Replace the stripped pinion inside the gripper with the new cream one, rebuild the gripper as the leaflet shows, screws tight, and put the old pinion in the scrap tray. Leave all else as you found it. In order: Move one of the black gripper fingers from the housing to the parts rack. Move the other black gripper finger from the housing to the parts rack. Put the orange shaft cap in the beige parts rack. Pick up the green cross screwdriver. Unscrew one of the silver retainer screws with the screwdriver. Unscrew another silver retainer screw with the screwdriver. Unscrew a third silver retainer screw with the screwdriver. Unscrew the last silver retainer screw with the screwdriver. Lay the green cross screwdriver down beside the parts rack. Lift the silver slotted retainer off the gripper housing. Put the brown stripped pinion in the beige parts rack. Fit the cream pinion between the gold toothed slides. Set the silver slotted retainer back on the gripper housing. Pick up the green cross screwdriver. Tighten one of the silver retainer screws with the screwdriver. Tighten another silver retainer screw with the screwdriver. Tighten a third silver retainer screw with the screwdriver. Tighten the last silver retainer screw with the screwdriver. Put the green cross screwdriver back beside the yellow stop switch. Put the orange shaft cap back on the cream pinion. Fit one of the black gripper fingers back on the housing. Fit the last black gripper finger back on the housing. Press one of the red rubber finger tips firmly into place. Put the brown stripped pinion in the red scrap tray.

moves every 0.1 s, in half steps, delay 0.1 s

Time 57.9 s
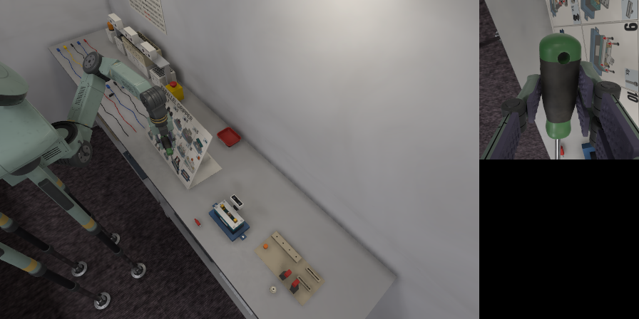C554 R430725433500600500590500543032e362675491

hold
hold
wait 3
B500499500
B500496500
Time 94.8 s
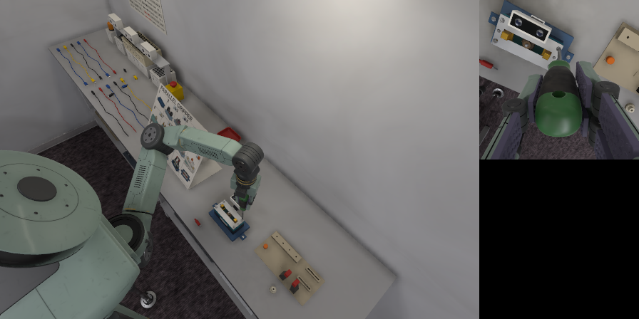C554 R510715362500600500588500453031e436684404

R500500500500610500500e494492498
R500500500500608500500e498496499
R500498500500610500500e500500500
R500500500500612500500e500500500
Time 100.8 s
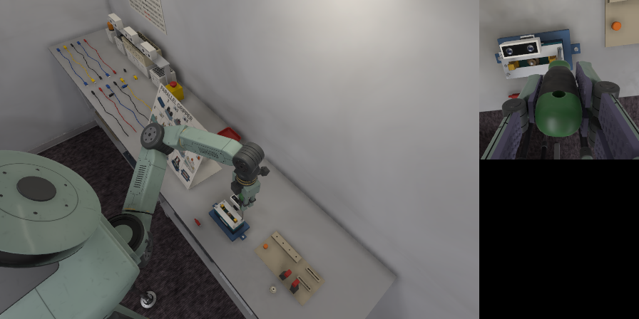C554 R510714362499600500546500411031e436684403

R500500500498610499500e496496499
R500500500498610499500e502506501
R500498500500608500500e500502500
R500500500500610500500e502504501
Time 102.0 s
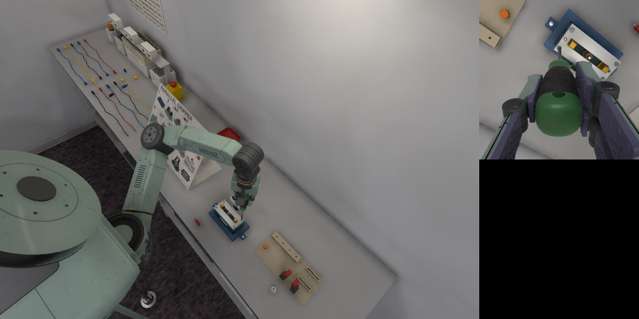C554 R510714362500600500405500532030e436684404

R500500500500604500500e498498499
R500508500500564500500
R500512500500524500500
R500512500
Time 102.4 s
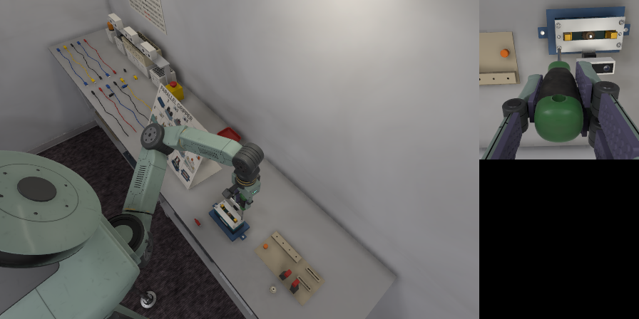C554 R510715362500600500439500579030e436684404

R500504500500500500500
hold
hold
R500492500
R500484500
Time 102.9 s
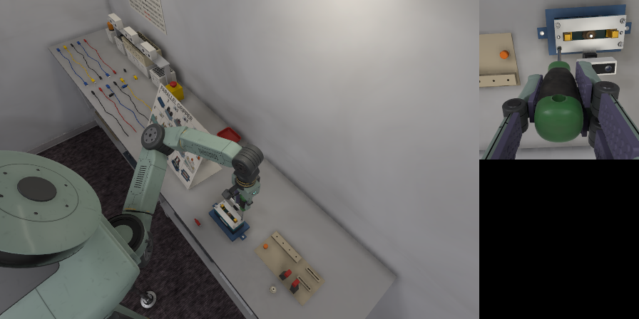C554 R510716362500600500440500580030e436685404

R500480500
R500482500
hold
hold
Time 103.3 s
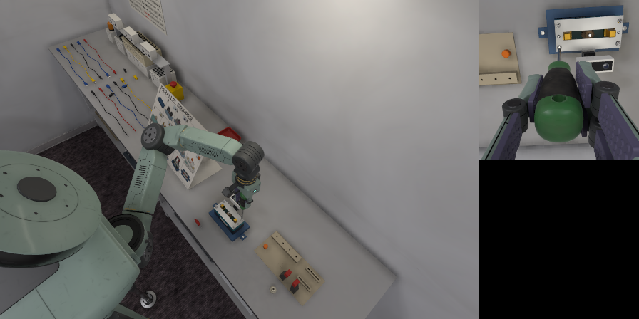C554 R510713362500600500440500580030e436684403

R500500500
hold
R500500500
R500506500
R502514501
R502518501e495504504
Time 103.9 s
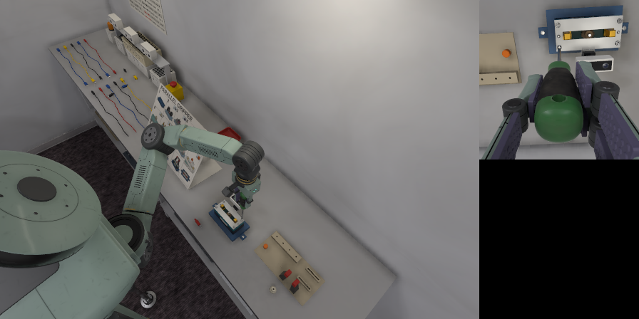C554 R510713362500600500440500580030e436684403

R500516500e496502502
R500508500e496502502
R500502500e499502502
hold
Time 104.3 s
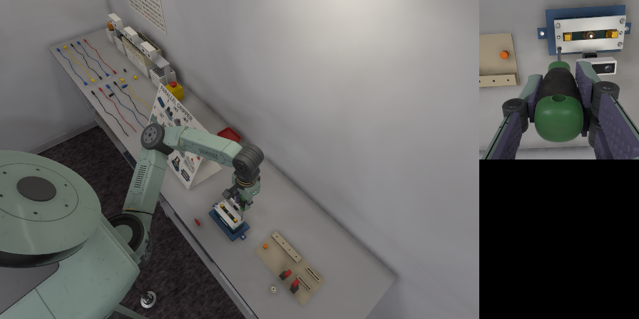C554 R510716362500600500440500580030e436685404

hold
R500490500
R500480500500502500500
R500474500
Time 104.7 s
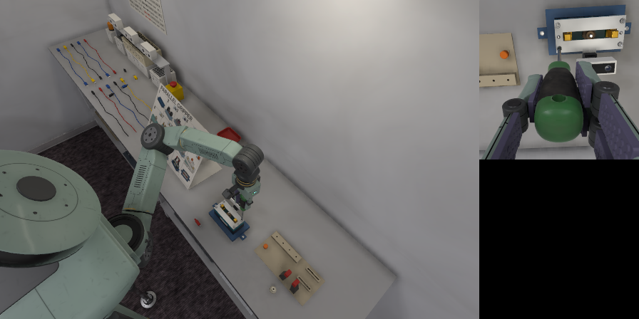C554 R510716362500600500440500580030e436685404

R500478500
R500486500
hold
hold
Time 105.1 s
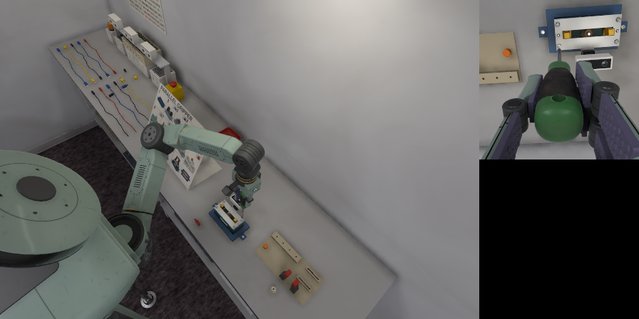C554 R510711362500600500440500580030e436683403

hold
R500510500
R500518500
R500520500
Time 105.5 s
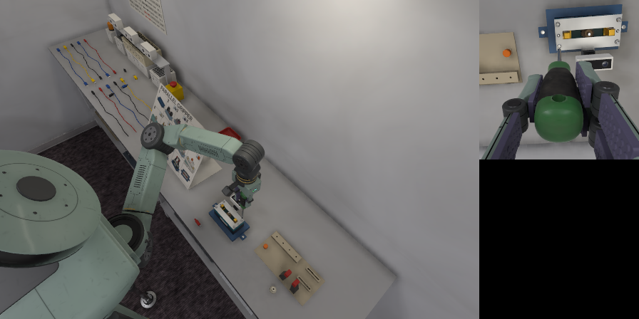C554 R510713362500600500440500580030e436683403

R500516500
R500514500
R500510500
R500506500
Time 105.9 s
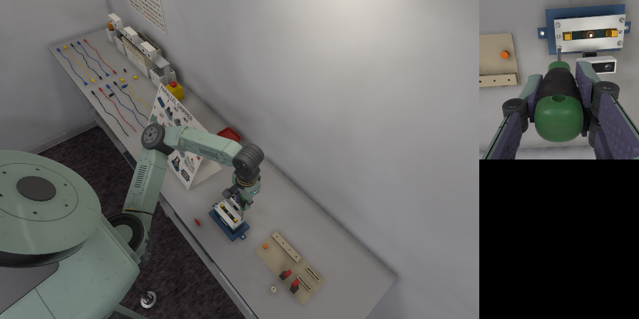C554 R510716362500600500440500580030e436685404

hold
hold
hold
R500490500
R500480500
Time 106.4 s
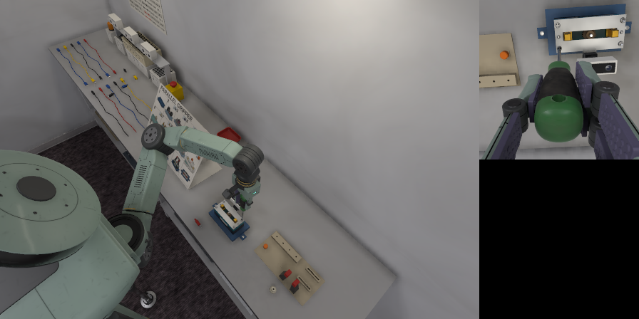C554 R510716362500600500440500580030e436685404

R500474500
R500476500
R500486500
hold
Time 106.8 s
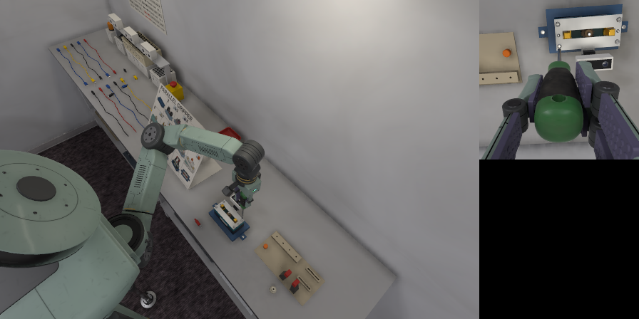C554 R510712362500600500440500580030e436683403

hold
R500510500
R500522500
R500524500
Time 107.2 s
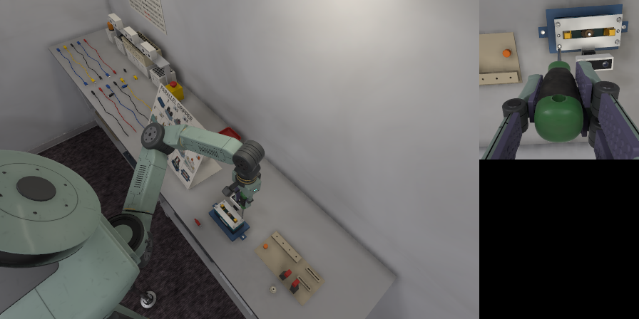C554 R510713362500600500440500580030e436683403

R500518500
R500514500
R500512500
R500508500
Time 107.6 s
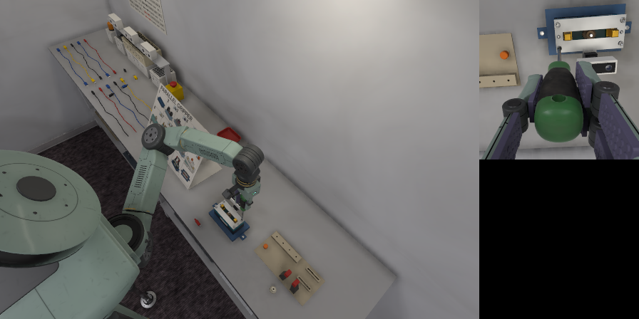C554 R510717362500600500440500580030e436685404

hold
hold
R498508499500484500500
R496508499500464500500
R497508500500434500500e475468490
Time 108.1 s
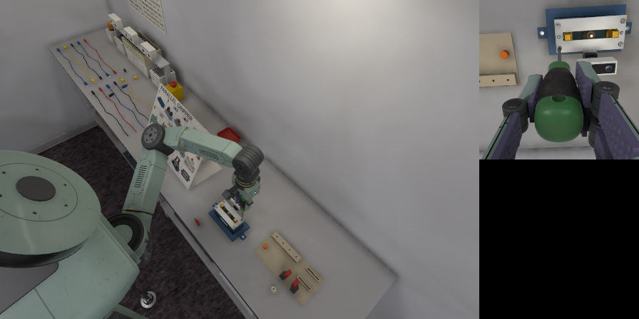C554 R510717362500600500437500578030e436685404

R497508500499408502500e471454482
R500508500499392502500e476456483
R500508500499392502500e489480492
R500508500499390502500e498496499
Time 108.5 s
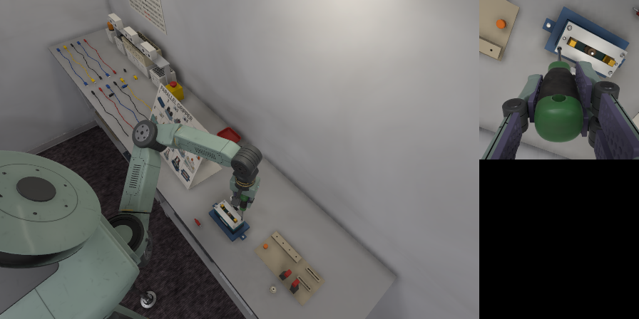C554 R510717362501600500405501531030e431677401

R500508500497392500500e499504502
R500508500498392499500e500508503
R500508500498392499500e502508504
R501508498498392499500e497500500
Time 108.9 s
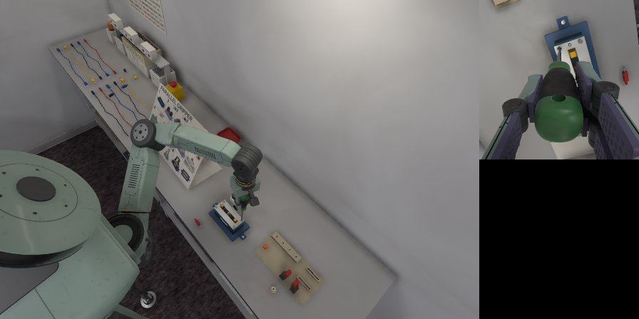C554 R509717362500600500411500454030e430676401

R501508498498390499500e499504502
R500508500498392499500e497502500
R502508501498392499500e496502502
R502508501498390499500e501510506
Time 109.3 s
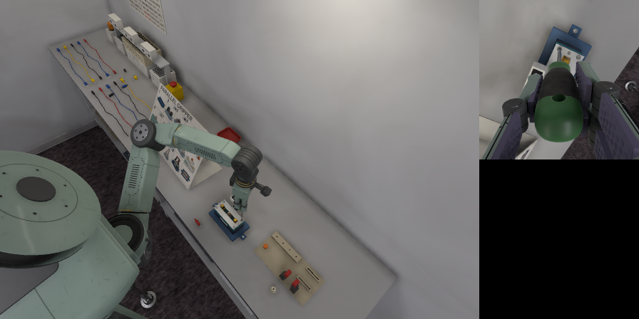C554 R509717362500600500468500405030e430676401

R503508500500392500500e500506503
R503508500500390500500e499504502
R500508500501390498500e496504502
R500508500501392498500e495506504
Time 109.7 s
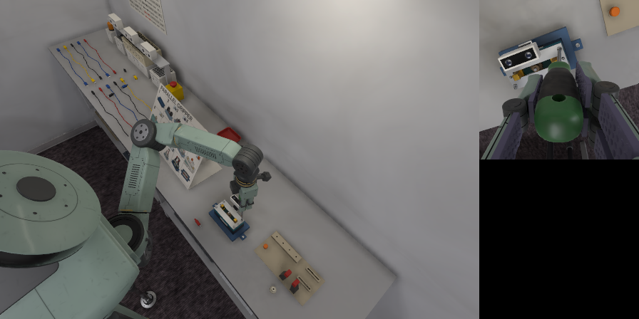C554 R509717362499600500544500410030e431676401

R502508501500392500500e498506503
R502508501500390500500e500506503
R502508501501392498500e496498499
R502508501501390498500e496502502
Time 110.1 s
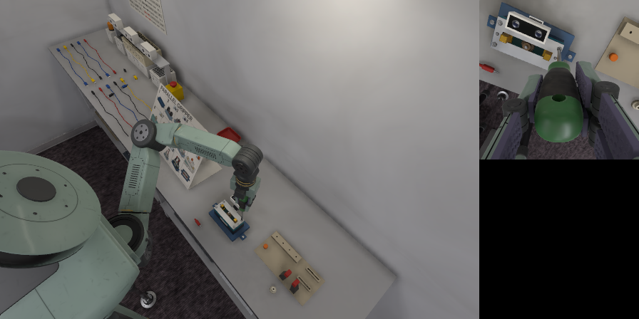C554 R509717362500600500594500465030e431676401

R502508501500392500500e492490497
R502508501500392500500e494494498
R502508501500396500500e492488494
R502500501502434501500e496486492
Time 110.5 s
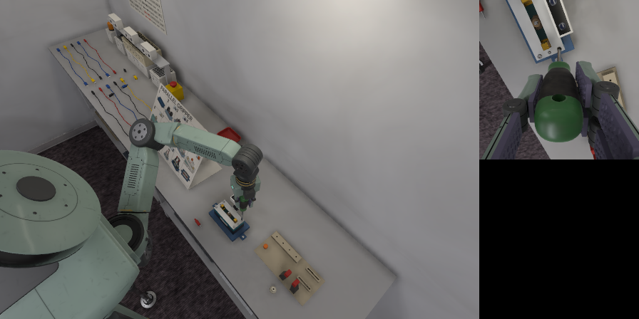C554 R510717362500600499591500542030e430675400

R503492502500480500500
R502492501501540498500
R500494500501584498500
R501500498500606500500
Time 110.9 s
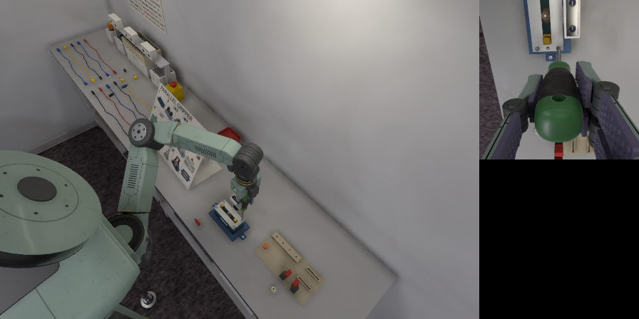C554 R510715362500600499582500557030e430674400

R503500500500610500500e526540516
R500500500500612500500
R500498500501610498500e513520506
R500500500500610500500e508510503
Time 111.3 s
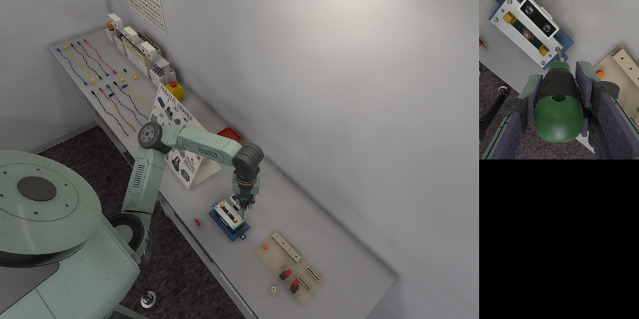C554 R510715362500600499599500483030e435683403

R500500500502608501500e503500500
R500500500500610500500e500500500
R500500500501612498500e496496499
R500500500500612500500e496496499
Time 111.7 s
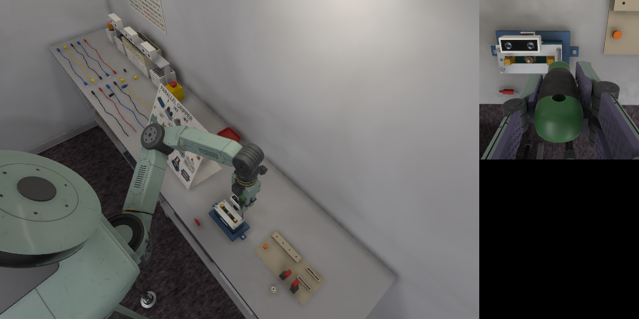C554 R510716362500600500557500418030e436684404

R500500500500610500500e497494498
R500500500500612500500e502504501
R500498500500610500500e499502502
R500500500500610500500e502504501
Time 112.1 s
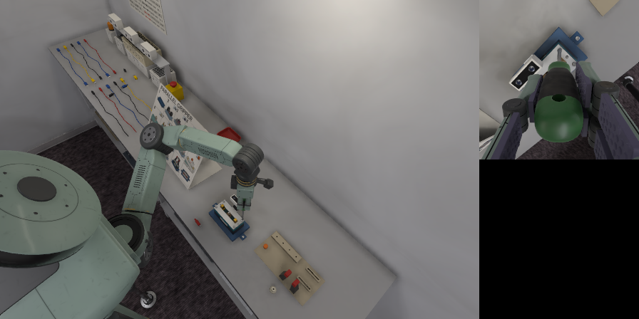C554 R510715362500600500481500402030e435684404

R500500500500610500500e500500500
R500500500500608500500e498498499
R500498500500612500500e502502501
R500500500500610500500e500500500
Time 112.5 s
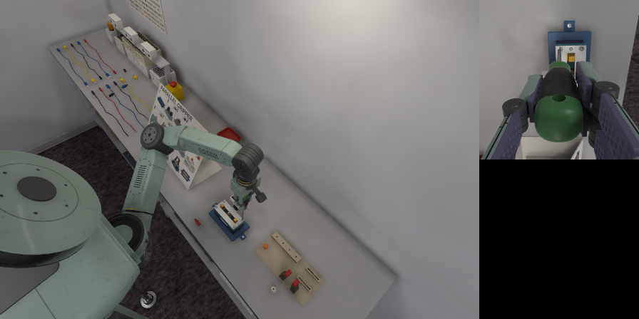C554 R510716362500600500417500445030e435684404

R500500500500610500500e497492498
R500500500500608500500e498498499
R500498500500610500500e498498499
R500500500500610500500e502504501
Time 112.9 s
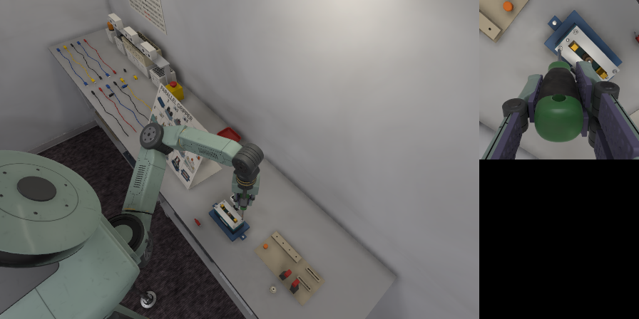C554 R510715362500600500402500521030e435684404

R500500500500602500500e500498500
R500508500500564500500
R500514500500526500500
R500512500
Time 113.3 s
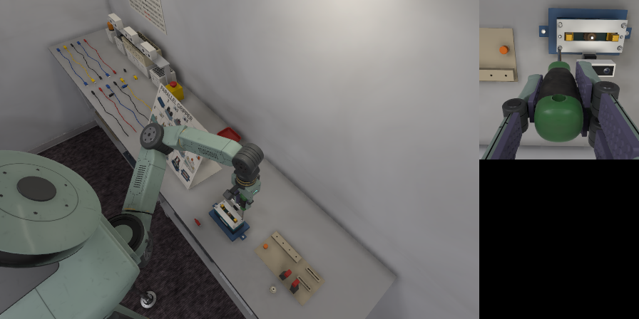C554 R510716362500600500436500577030e435684404

hold
R500508500500500500500
hold
R500508500500498500500
R500508500500484500500e490490497
R497508500500464500500
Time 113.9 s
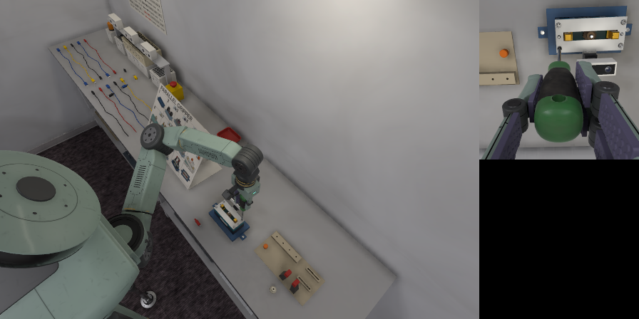C554 R510717362500600500438500578030e435685404

R497508500500434500500
R497508500499408502500
R500508500499394502500e484470488
R500508500499392502500e490482493
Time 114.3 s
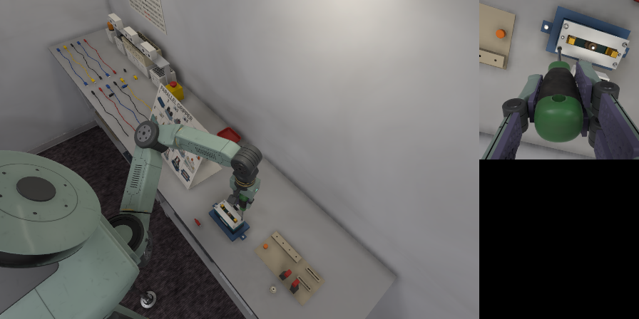C554 R510717362501600500411501546030e432679402

R500508500499392502500e498498499
R500508500497392500500e496500499
R500508500498390499500e500502500
R501508498498392499500e503512507
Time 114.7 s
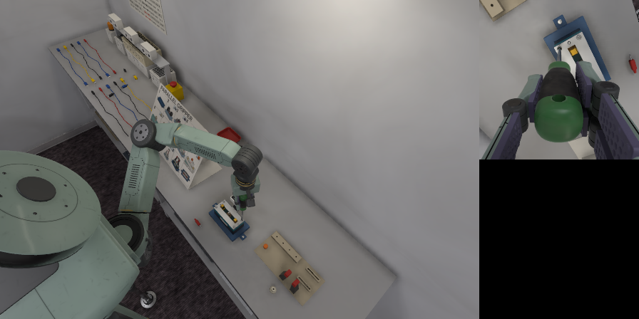C554 R510717362500600500404500470030e430676401

R501508498498390499500e499508504
R500508500498390499500e499504502
R500508500498390499500e496504502
R500508500498392499500e494500501
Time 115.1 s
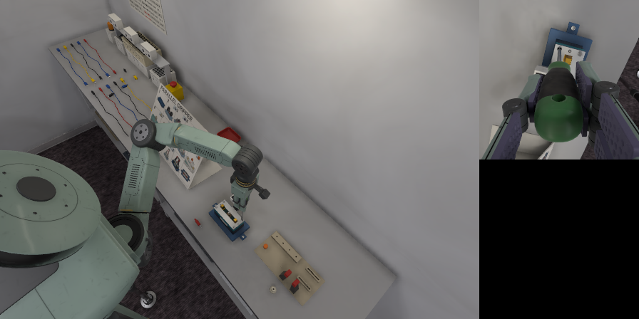C554 R509716362500600500452500412030e431676401

R502508501498392499500e499504502
R502508501500390500500e501512506
R503508500500390500500e499504502
R500508500501392498500e498504503
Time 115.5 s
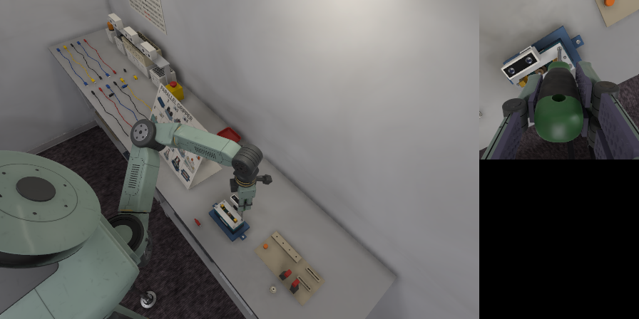C554 R509716362500600500527500404030e431676401

R500508500501390498500e494500501
R502508501501392498500e496502502
R502508501500390500500e497502500
R502508501500390500500e499504502
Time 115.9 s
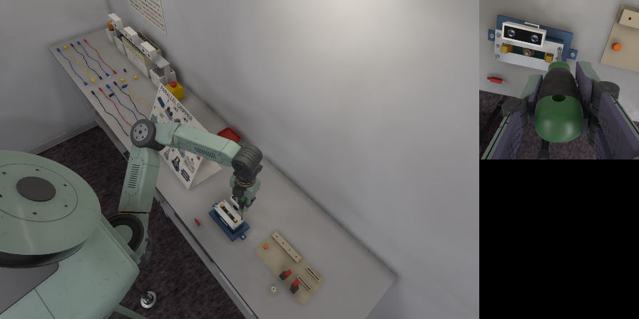C554 R509716362500600500586500449030e430676401

R502508501500392500500e498506503
R502508501500390500500e496496499
R500508500500390500500e494494498
R500506500501398498500e489484492
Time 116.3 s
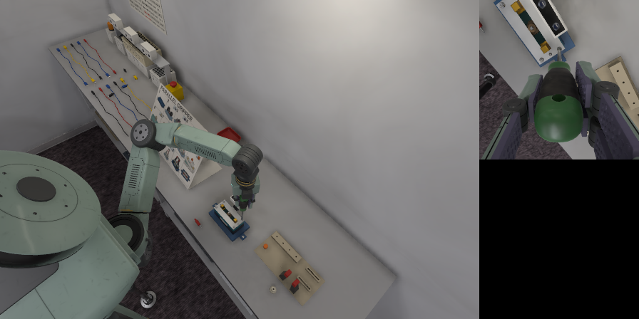C554 R510716362500600499597500523030e430676400

R502500501502434501500
R503492502500480500500
R502490501500538500500
R502494501501584498500
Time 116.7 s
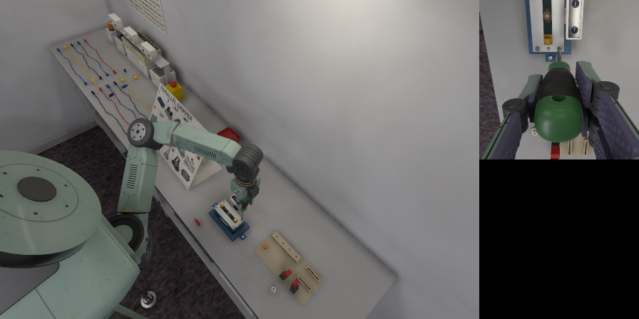C554 R510716362500600499576501564030e429673399

R500500500501604498500
R501500498500608500500e523540516
R500500500500610500500
R500500500502610501500e511520508
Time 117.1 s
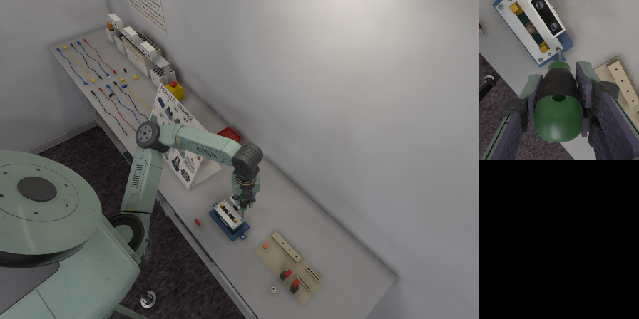C554 R510715362500600500600500502030e433681403

R500500500502608501500e508508503
R500500500500610500500e502502501
R500500500498612499500e497500500
R500500500500610500500e502504501
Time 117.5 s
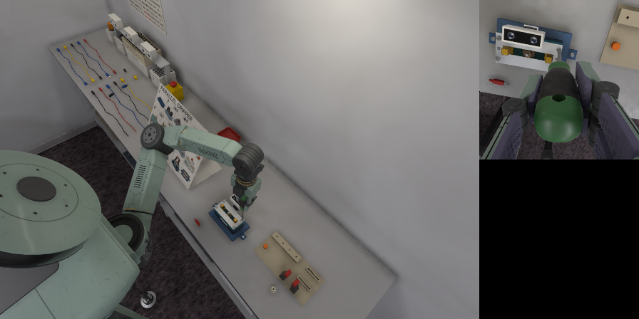C554 R510715362500600500572500431030e436684404

R500498500500608500500e500500500
R501500498500608500500e502502501
R500500500500612500500e498496499
R500500500500612500500e494492498
